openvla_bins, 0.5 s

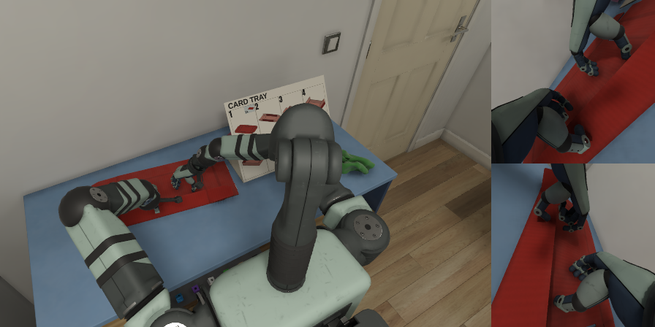R -219 88 1178, -1 70 71, -96 -20 19, 47, tips 12 9 104, 18 70 105, 3 69 105, -10 70 102. L -308 139 1122, -3 64 76, 36 72 -59, 19, tips 13 -18 89, 14 -61 91, 5 -37 63, -8 -33 55. Base. Camera 911, 0 -71 -71

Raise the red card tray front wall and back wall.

128 128 129 128 128 128 164 128 128 128 128 128 128 128 128 128 128 128 128 134 125 104 128 128 128 63 128 128 129 128 128 128 128 128 128 128 128 128 128 128 128
